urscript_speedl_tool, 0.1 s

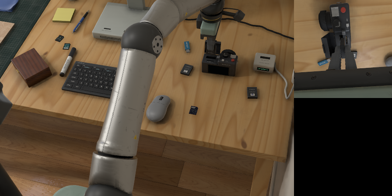R 108 1074 1071, 0 100 0, -29 0 -96, 8. Camera 1934, -8 78 62, 100 10 0

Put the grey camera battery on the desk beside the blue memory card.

speedl(in_tool([0.012, 0.063, -0.047, 0.00, 0.00, 0.00]), a=5)
rq_move(254)
